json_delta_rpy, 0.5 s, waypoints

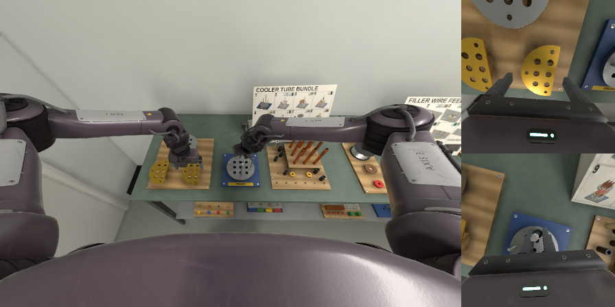R 552 -53 943, 41 15 -90, 33 -94 0, 17. L 470 191 935, 0 0 -100, -2 -100 0, 106. Base. Head 0 56. Camera 128 1 1563, 55 0 -83, 0 -100 0

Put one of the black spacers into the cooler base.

{"right": {"position": {"x": 0.0, "y": -0.3, "z": -32.5}, "rotation": {"roll": 0.1, "pitch": -0.1, "yaw": 0.1}, "grip": 0.26}, "left": {"rotation": {"roll": 0.1, "pitch": 0.0, "yaw": 0.0}}}
